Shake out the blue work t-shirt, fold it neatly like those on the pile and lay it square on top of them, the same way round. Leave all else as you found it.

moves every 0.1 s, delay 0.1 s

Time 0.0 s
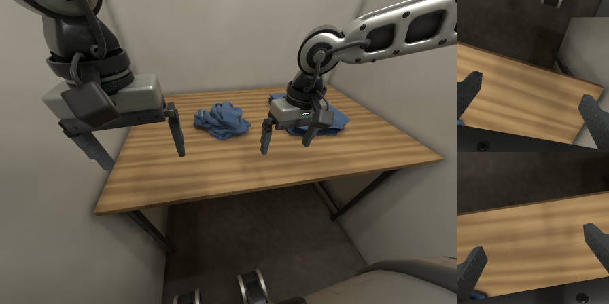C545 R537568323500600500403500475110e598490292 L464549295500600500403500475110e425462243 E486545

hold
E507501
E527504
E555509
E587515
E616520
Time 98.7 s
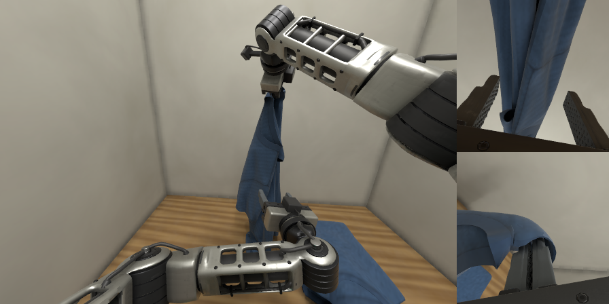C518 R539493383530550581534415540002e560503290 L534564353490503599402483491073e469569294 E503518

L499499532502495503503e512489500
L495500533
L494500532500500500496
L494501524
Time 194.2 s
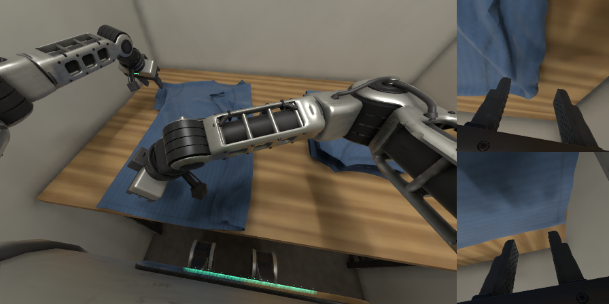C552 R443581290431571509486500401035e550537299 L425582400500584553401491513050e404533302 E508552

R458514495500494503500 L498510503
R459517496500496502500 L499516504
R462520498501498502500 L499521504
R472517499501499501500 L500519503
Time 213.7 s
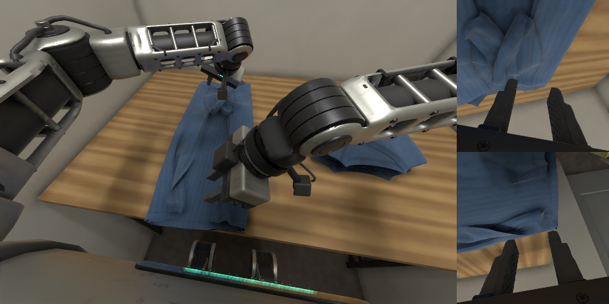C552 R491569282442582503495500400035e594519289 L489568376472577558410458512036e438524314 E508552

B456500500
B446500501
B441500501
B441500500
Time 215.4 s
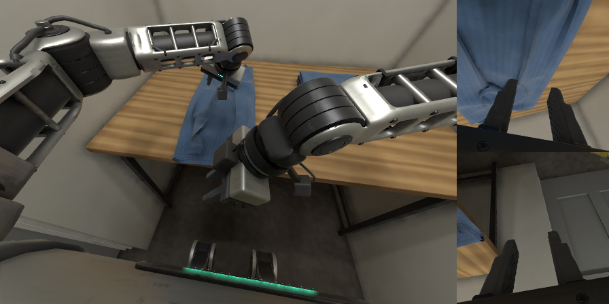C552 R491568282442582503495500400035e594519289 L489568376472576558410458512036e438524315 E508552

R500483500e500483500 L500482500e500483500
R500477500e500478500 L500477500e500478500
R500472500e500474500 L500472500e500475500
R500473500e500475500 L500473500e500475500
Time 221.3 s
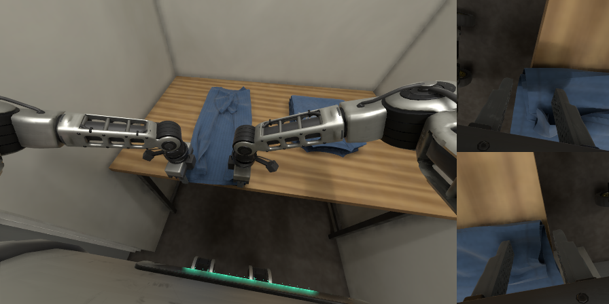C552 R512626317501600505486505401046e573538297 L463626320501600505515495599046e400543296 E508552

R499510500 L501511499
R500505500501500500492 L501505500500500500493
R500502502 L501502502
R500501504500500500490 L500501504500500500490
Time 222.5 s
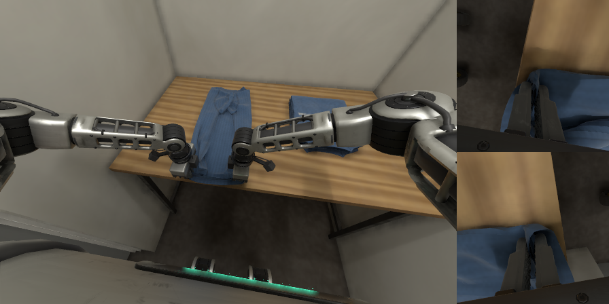C552 R511629321501600505486506401007e571540297 L464629324501600506514494599006e402544298 E508552

R501502503 L500502504
R501502503 L500502503
hold
hold
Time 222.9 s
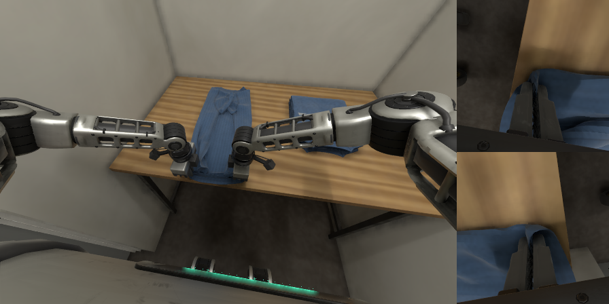C552 R512629322501600505486505401003e571540297 L464629325501600506514494599004e402544298 E508552

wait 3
R501497502501500500500 L500497501501500500500
R501490503503500499500 L500491502503500500500
R501481504505500499500 L500482504505500500500
R500475504506500499500e504479502 L500476505506500499500
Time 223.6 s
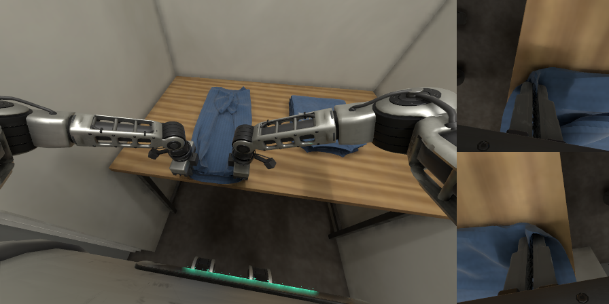C552 R512625323502600509486509401003e572537297 L464625326501600510514490598004e401543297 E508552

R501473506506500499500 L500473505506500499500
R501473506506500499500 L501473505506500499500
R501473506506500499500 L501473506506500499500
R501473507506500499500 L501474507506500499500
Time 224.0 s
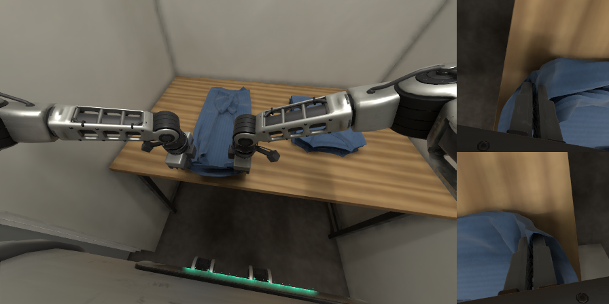C552 R512613325503598518486519403003e574529298 L464613328503598518514481597004e397538296 E508552

R502474508506500499500 L501474507506500499500e496486499
R502475508506500499500 L502476508506500500500e497488500
R501481506504500499500 L502482506505500500500e498491500
R500488504503500500500 L501488505e499495500
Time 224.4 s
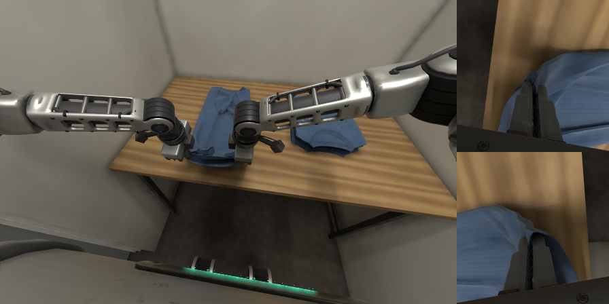C552 R513603328504596526487526404003e575522298 L465604331504596526514473595004e396534296 E508552

L500494503501500500500
R500499501 L500498501
hold
hold
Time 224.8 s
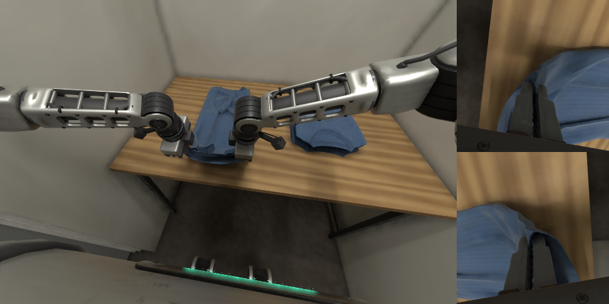C552 R513602329504596527487528405003e576521297 L465602332504596527514473595004e396533296 E508552

hold
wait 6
R500494503 L501494504
R501487507 L501487508
R502480512 L502480512
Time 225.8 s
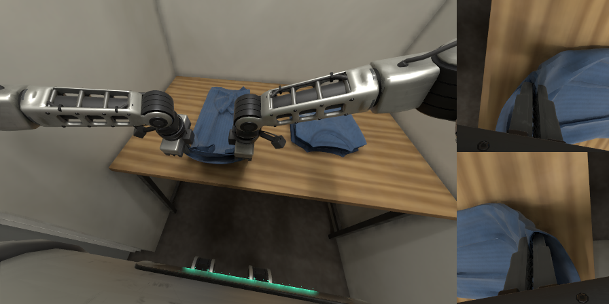C552 R513599330504596527487528405003e576520297 L465600333503596527514473595004e396532296 E508552

R502476516 L503476515
R502474519e498486499 L504474518
R503475520499500500500 L504475520499500500500
R503477521498500500500 L504477521
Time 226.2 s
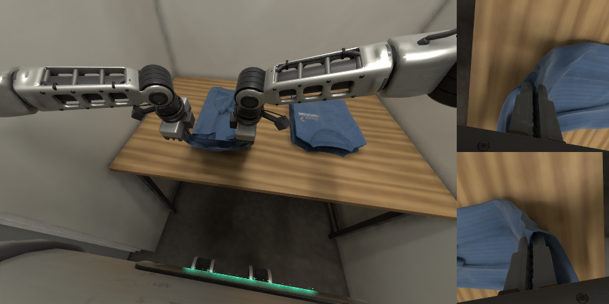C552 R514589338504596527487527405003e576515297 L467589340504596526514474595004e399528298 E508552

R503480521498500500500 L503479521499500500500
R503485516 L502485516499500500500
R501491510500500500500 L501490510499500500500
R500496505 L501496504
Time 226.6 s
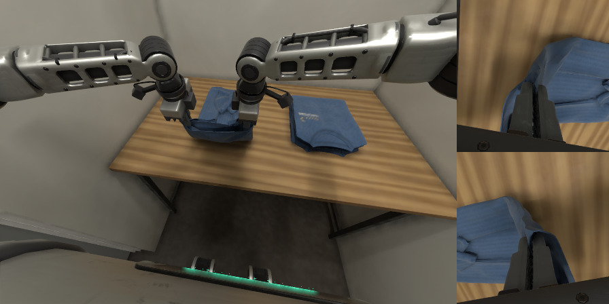C552 R515582344503597524487525404003e575514297 L468582347504597524514475596004e402525301 E508552

hold
R500500500500500500500 L500500500
L500500500
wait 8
B498500500
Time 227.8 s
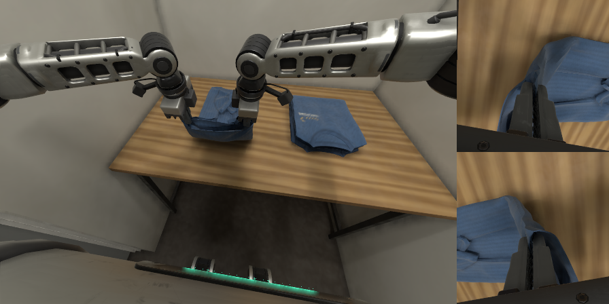C552 R515582345503597524486524404003e574514297 L468582347503597524514476596004e402525301 E508552

B490500500
B477500500
R500498498 B464500500
B453500500
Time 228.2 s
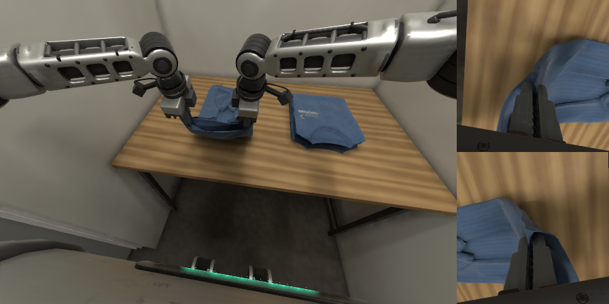C552 R515582345503597524486524404003e574514296 L468582347503597524514476596004e402525300 E508552

B444500500
B438500500
B436500500
B436500499
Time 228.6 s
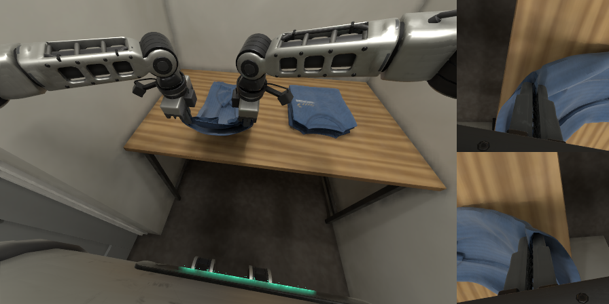C552 R515582345503597524486524404003e575514297 L468582348504597524514475596004e402525301 E508552

B439500499
B444500500
B452500500
B463500500
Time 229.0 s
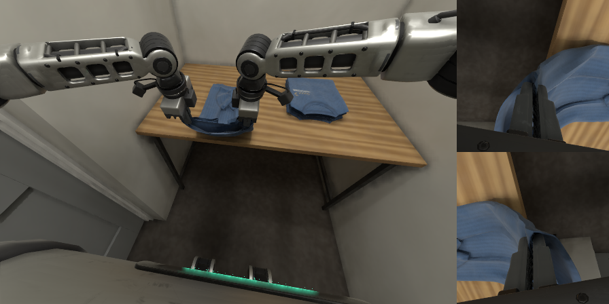C552 R515582345503597524486525404003e575514300 L468582348504597524514475596004e402525304 E508552

B475500500
B488500500
hold
hold
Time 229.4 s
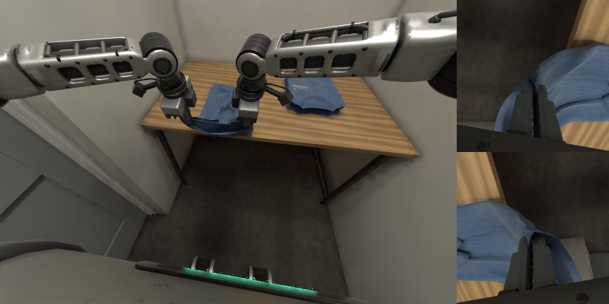C552 R515582345504597524486525404003e575514297 L468582348504597525514475596004e402525301 E508552

hold
hold
hold
hold
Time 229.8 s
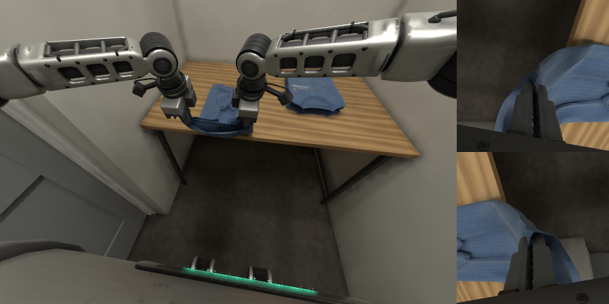C552 R515582345503597524486524404003e575514297 L468582347503597524514476596004e402525301 E508552

hold
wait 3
R500497498 L499498499
R500494496499500500500 L499495497499500500500
R499491494498500500500 L498491495498500500500
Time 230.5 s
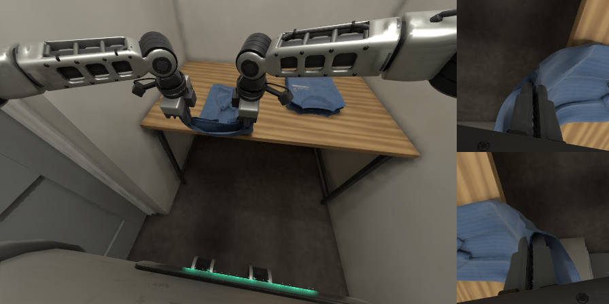C552 R515581344504597524486524404003e575513296 L468581347504597524514476596004e402525301 E508552

R499490493498500501500 L498489493498500501500
R499489492498500500500 L498488492498500501500
R499488492497500500500 L499488491497500500500
R498487493497500500500 L498488492497500500500
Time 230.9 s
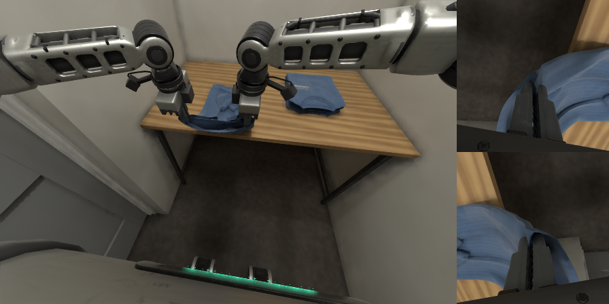C552 R515577341503598521486521403003e576511296 L467577344503598521514479597004e401523300 E508552

R499488494498500501500 L498488493497500500500
R499492495498500501500 L499490495
R500495497 L499494497499500501500
R500497498
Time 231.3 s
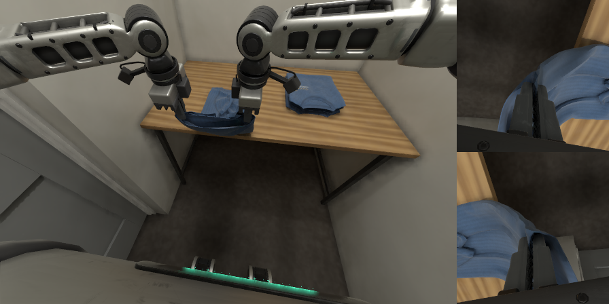C552 R514573339502598518486518403003e576510296 L466573342503598517514482597004e400522299 E508552

hold
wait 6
B501500500
B506500500
B516500500
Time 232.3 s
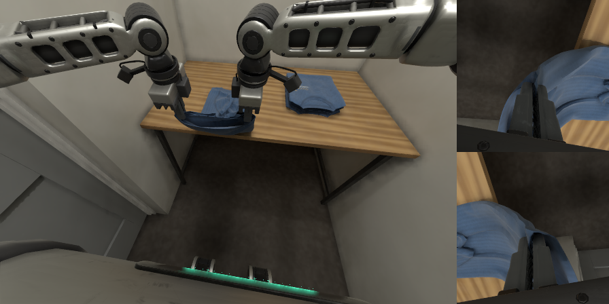C552 R514572338502598518486518403003e576509296 L466572341502598517514483598004e401521300 E508552

B528500500
B539500500
R500501502 B549500501
B556500501
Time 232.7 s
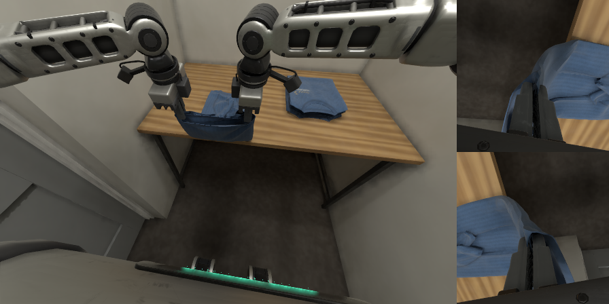C552 R514572338502598518486518403003e577509298 L466572341502598517514483597004e401521303 E508552

B562500501
B566500500
B568500500
L500500500 B567500501
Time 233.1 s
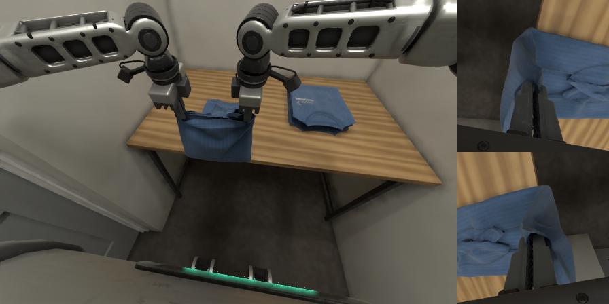C552 R514572338502598517486518403003e577509299 L466572341502599517514483598004e401521303 E508552

B564500501
B560500501
B553500500
B545500500
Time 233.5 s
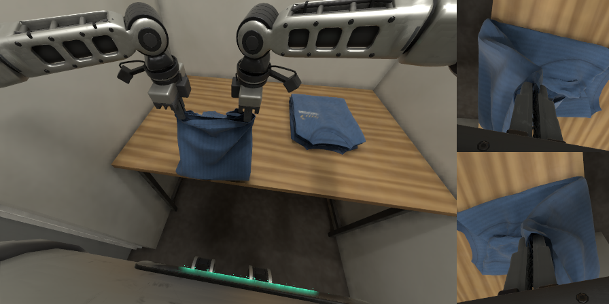C552 R514572338502598517486517402003e576509298 L466572341502599517514483598004e401521302 E508552

B536500500
B525500501
B513500500
hold
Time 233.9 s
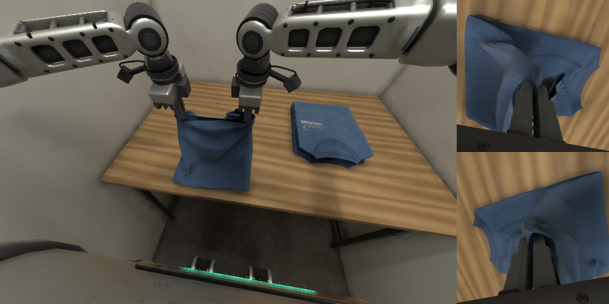C552 R514572338502598517486517402003e576509295 L466572341502599517514483598004e400521299 E508552

hold
hold
hold
hold
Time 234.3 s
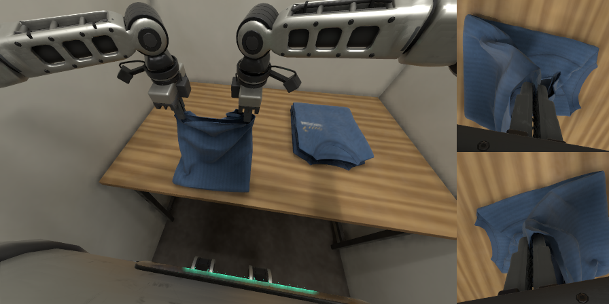C552 R514572338502598518486518403003e576509295 L466572341502599517514483598004e401521300 E508552

hold
hold
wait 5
R500504504 L500504505
R501509508501500500500 L501509510501500500500
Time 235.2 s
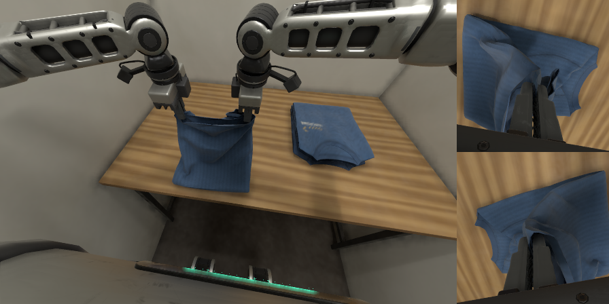C552 R514572338502598517486518403003e576509295 L466572341502599517514483598004e400521300 E508552

R501516513 L501515515502500500500
R500519517502500500500 L502519519502501499500
R500521519502500499500 L502519521502501499500
R501522518502501499500 L502519521502500499500
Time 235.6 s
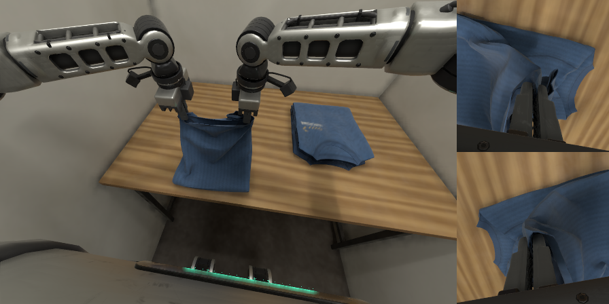C552 R514578344502598519486519403003e574513297 L466578347503598519514481597004e402524301 E508552

R502522517502501500500 L502520520503500500500
R501521516503500500500 L502522520503500500500
R502521517 L502521520
R502522518502500500500 L501520521503500499500
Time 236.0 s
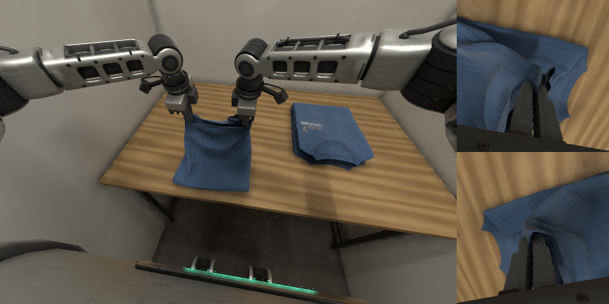C552 R515587351503598521486521403003e571519298 L467587356503598521514478597004e406528304 E508552

R502522517503500500500e491510502 L502521520
R502521516503500499500e490511502 L502522520503501500500
R501521517503500499500e488514502 L502522519503500500500e507506502
R501522516503500500500 L501521517503500499500e509507504
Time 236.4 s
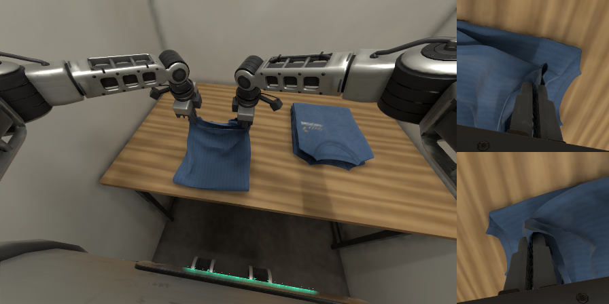C552 R515597358504597524486525404003e566525299 L468596365504597524515476596004e411533306 E508552

R501516513 L501516513e508508503
R501510508 L501511508502500500500
R500504504 L500504505
R500501501
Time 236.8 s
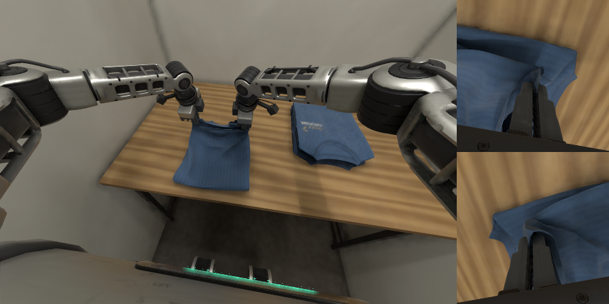C552 R516604364504596527486527405003e562530300 L469603370504596527514472595004e414536307 E508552

L500500500
hold
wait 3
R500500499
hold
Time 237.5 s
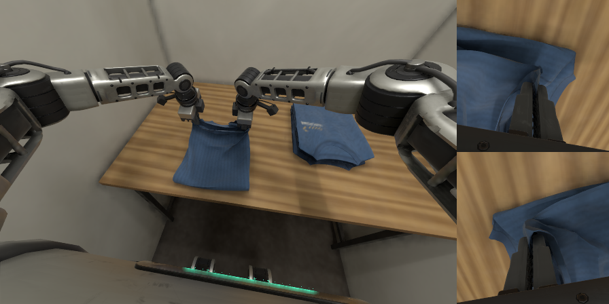C552 R516604364504596527486527405003e562530300 L469603371504596528514472595004e414536307 E508552

hold
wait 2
R500500498 L500500498 B501500500
R499500496 L500500496 B503500500
R499500495 L499500495 B505500500
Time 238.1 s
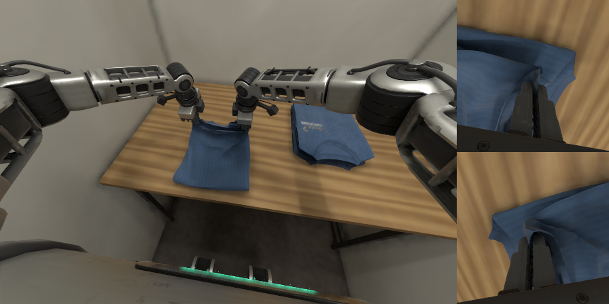C552 R516604363504596527486527405003e563530300 L469603370504596528514472595004e414536307 E508552

R499500494 L499500494 B507500500
R499500492 L499500492 B509500500
R498500490 L499500490 B510500500
R498501488 L498501488 B512500500
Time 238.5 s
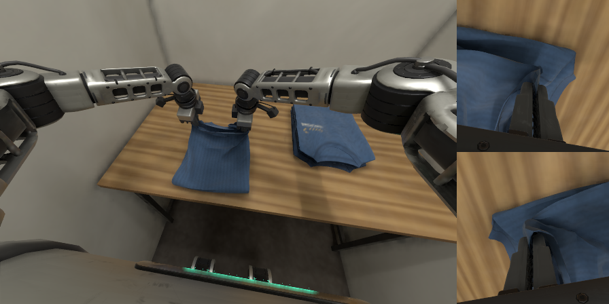C552 R515604360504596527486527405003e565529300 L468603367504596528514472595004e412535307 E508552

R499500487 L498500487 B513500500
R499500487 L498500487 B514500499
R498500486 L498500486 B515500499
R498500485 L498500485 B516500500
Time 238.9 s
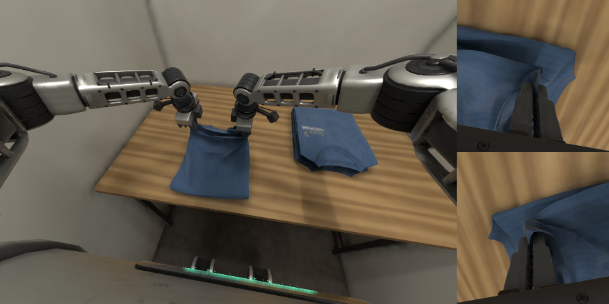C552 R515604354504596527486527405003e568528300 L467603361504596528514472595004e408535305 E508552

R498500484 L498500485 B516500500
R498500484 L497500484 B516500500
R498500484e504493500 L498500483 B516500500
R498500484 L498500484 B517500500
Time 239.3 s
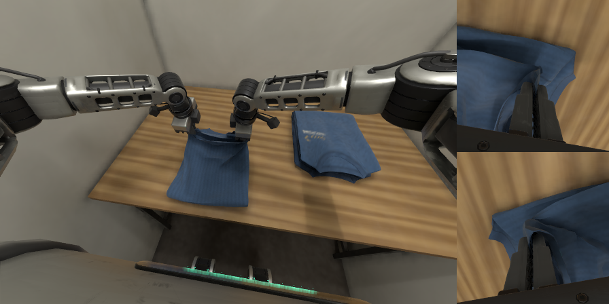C552 R514604348504596527486527405003e571526300 L466603355504596528514472595004e404535302 E508552

R497500484 L498500485 B517500499
R498500485 L498500485 B516500499
R498500485 L498500485 B515500500
R498500486 L497500486 B514500500
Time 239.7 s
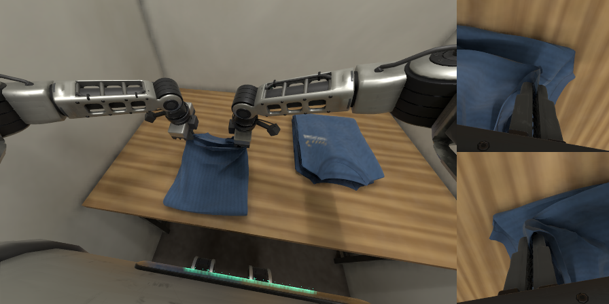C552 R513604341504596527486527405003e572525299 L466603348504596528514472595004e401535300 E508552

R498500488 L498500488 B513500500
R499500489 L499500489 B512500500
R499500490 L499500490 B510500500
R498500491 L499500491 B509500500
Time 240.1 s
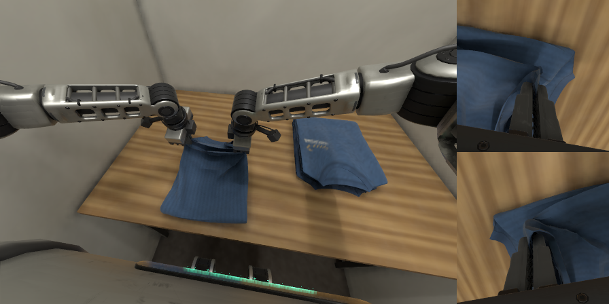C552 R512604336504596527486527405003e573524298 L465603343504596528514472595004e399535298 E508552

R498500492 L499500492 B507500500
R499500495 L499500495 B506500500
R500500497 L499500497e499495500 B504500500
R500500498 L499500498e501496501
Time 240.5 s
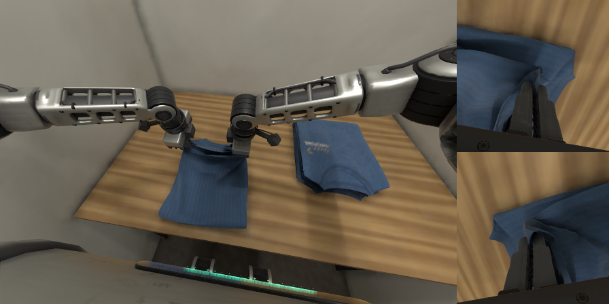C552 R512604333504596527486527405003e573524298 L464603340504596528514472595004e398535297 E508552

hold
hold
hold
hold
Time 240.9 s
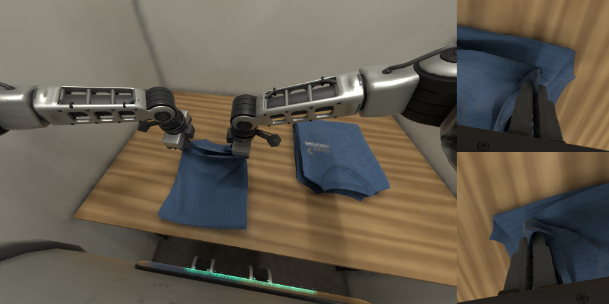C552 R512604333504596527486527405003e573524298 L464603340504596528514472595004e397534297 E508552

L500500500
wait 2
R500499500e501501500 L500499500e500502500
Re501503500 Le499504500
Re502504499 Le498506499
Re502505499 Le498507499
